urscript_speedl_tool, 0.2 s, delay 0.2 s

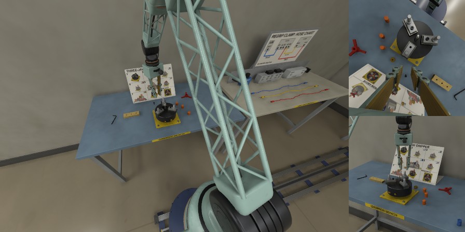R -140 578 766, 2 100 -2, -74 0 -67, 32. Camera 745, 0 74 67, 100 0 0

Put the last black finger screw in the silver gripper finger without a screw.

speedl(in_tool([-0.088, 0.001, 0.146, 0.00, 0.00, -0.06]), a=5)
rq_move(208)
